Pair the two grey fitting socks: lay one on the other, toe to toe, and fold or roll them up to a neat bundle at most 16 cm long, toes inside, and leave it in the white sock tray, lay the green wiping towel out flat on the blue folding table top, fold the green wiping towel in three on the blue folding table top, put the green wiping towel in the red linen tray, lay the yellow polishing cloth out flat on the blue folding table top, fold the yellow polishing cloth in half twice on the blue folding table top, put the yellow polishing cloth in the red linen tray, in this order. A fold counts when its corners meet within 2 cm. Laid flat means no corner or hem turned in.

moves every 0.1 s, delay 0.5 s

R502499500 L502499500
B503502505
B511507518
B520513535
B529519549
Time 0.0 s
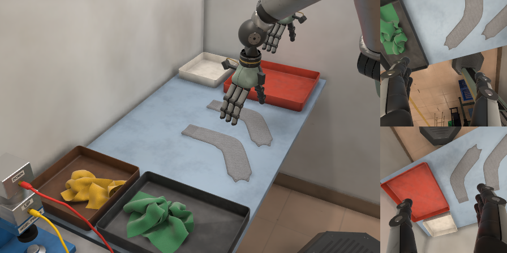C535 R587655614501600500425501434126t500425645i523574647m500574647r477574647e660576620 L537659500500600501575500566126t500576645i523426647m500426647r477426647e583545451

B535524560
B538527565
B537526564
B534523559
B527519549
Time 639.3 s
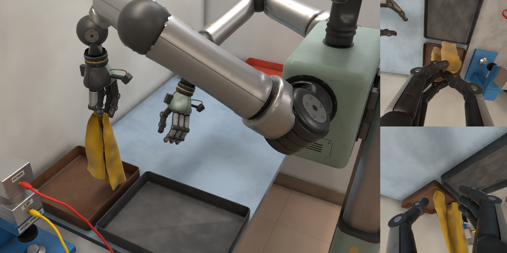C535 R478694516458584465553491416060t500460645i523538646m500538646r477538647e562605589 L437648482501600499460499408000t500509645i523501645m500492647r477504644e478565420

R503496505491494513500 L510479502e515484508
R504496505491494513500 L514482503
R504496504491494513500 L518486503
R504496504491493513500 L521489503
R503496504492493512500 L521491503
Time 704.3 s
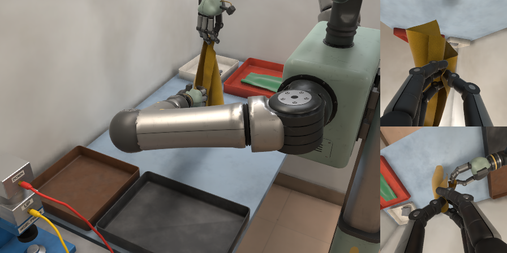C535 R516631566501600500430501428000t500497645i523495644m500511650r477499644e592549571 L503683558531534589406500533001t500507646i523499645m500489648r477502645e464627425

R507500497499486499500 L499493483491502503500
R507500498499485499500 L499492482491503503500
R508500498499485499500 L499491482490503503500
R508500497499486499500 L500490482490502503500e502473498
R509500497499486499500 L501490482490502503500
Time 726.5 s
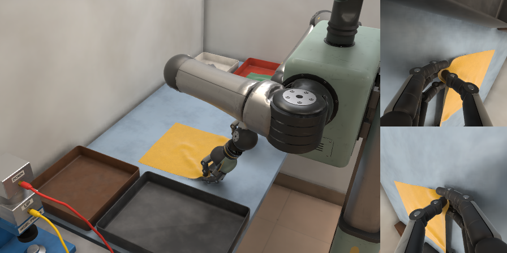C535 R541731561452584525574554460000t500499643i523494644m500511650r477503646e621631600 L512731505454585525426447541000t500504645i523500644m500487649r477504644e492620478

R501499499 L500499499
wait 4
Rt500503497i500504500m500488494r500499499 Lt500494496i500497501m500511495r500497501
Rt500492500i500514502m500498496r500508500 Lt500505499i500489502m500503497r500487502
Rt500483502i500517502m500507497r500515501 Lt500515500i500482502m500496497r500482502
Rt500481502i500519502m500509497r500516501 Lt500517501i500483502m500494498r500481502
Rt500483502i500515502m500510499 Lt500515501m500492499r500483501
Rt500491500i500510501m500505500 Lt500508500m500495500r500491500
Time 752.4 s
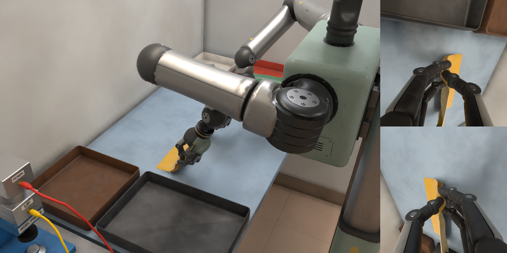C535 R523720568460589523578546459000t500492644i523499644m500509647r477499645e595618602 L493720511459588522422453541000t500506644i523505644m500490648r477503645e479607464

R511510494501500503500 L511510493
R509509493e511511500 L510509493501500502500
R508506494501500501500 L508507494
R506504496e509508499 L506505495
R503501498 L503502497
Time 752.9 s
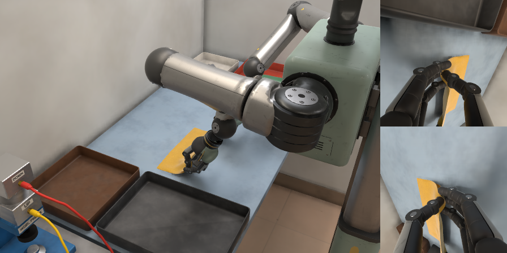C535 R528726564455586525576551461000t500492644i523499644m500509647r477499645e602625602 L498726509455586524424449540000t500506644i523505644m500490648r477503645e483613469

R502500499
hold
hold
R501499498 L501499498
R502500498
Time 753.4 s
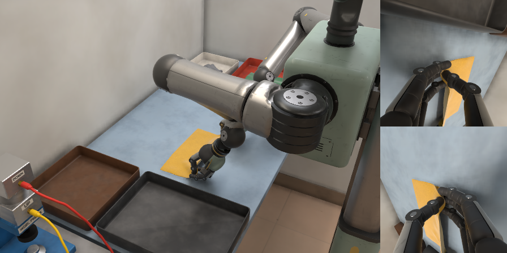C535 R532730562454585526575553461000t500492644i523499644m500509647r477499645e606629601 L502730506453585525425447540000t500506644i523505644m500490648r477503645e486618472

R503500498 L503500497
R504500498500500501500 L503500497
R503500498 L503500497
R502499498 L502499497
hold
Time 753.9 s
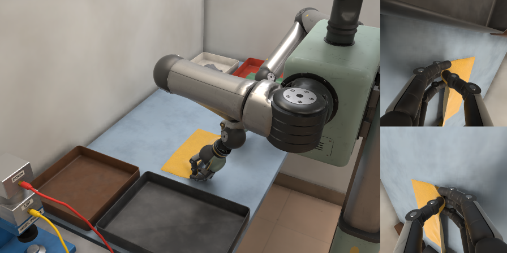C535 R533730562453585526575553461000t500492644i523499644m500509647r477499645e607629601 L502730506453585525425447540000t500506644i523505644m500490648r477503645e486618472

R501499499
hold
hold
hold
Rr500498499
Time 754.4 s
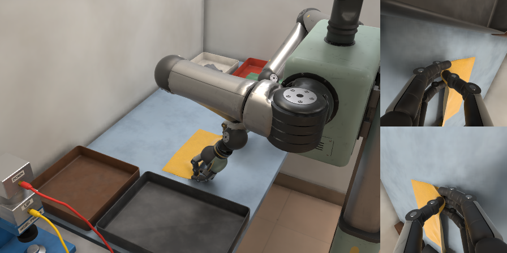C535 R534730562453584526575554461000t500492644i523499644m500509647r477499645e608630601 L503730505453585525425447540000t500506644i523505644m500490648r477503645e486618473

Rt500505497i500504501m500495498r500503500 Lt500497497i500494501m500506496r500496500
Rt500495500i500513502m500503499r500513501 Lt500507500i500484502m500498498r500486502
Rt500488501i500519502m500509499r500518501 Lt500514501i500479502m500492498r500482501
Rt500486501i500517501m500510499r500518501 Lt500516502i500480502m500491499r500482502
Rt500490501m500508500r500511501 Lt500511502
Lm500496500
Rm500501500 Lm500499500
hold
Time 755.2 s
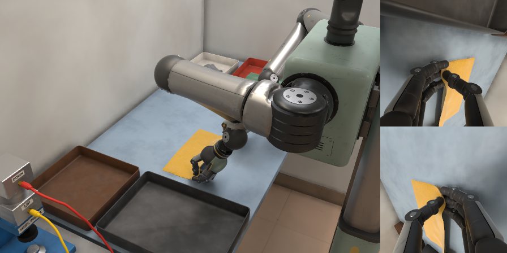C535 R534730562453584526575554461005t500489644i523508646m500511647r477508646e609630601 L503730505453585525425447540004t500510643i523494645m500488647r477493646e486618473

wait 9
R504500497 L503499497
R508499496e510504499 L507499495
R512498494500499500500 L511498493500499499500
R515496493e516502499 L513496492
R513492492498500498500 L512492492499500498500
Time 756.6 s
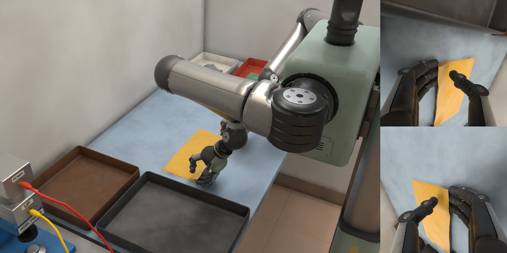C535 R534730562453584526575554461022t500479645i523519646m500519646r477519647e609630601 L503730505453585525425447540022t500521645i523481647m500481646r477481647e486618473

R510489493497500495500 L511488493498500496500
R505485495498498494500 L506486496498498494500
R502484498498497492500 L502485498498497492500
R500483501498495491500 L501484499498495491500
R499482503499494491500 L500484500498494492500
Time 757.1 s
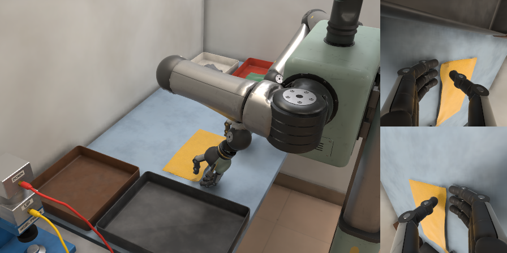C535 R539730559453585525575553461022t500479645i523519646m500519646r477519647e615630601 L508730502454585524424448539022t500521645i523481647m500481646r477481647e488619474

R498482503499494491500 L501484501498493492500e489486485
R496482504499494491500e485486501 L501485502498493492500
R494483504499494492500 L500486502499494492500
R494485504499494492500 L500486501499494492500
R491484504499494493500e486484500 L500485501499494493500
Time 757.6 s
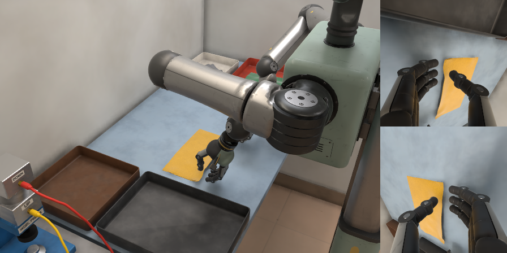C535 R541722558463591518583542464022t500479645i523519646m500519646r477519647e608624602 L510722501464592518416460537022t500521645i523481647m500481646r477481647e481612467

R491487505499495493500 L500488501499495494500e495490490
R493489505500497495500 L500490500499497495500
R494492503500498497500 L500492501499498497500
R498497501500499498500
L501498499500499500500
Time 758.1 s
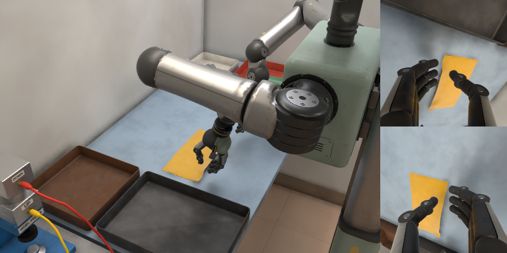C535 R538713560475596512592528473022t500479645i523519646m500519646r477519647e601616602 L511714502476596512407474527022t500521645i523481647m500481646r477481647e476607459

hold
hold
R495499499500496499500t500498500i500501500m500502500r500502500 L500500501500497499500t500501500i500499500m500499500r500498500
R488499501500492498500t500495500i500505500m500505500r500505500 L501501505500493497500t500505500i500495500m500495500r500495500
R482500503499489497500t500492500i500508500m500508500r500509500 L501501508500488496500t500508500i500492500m500492500r500492500
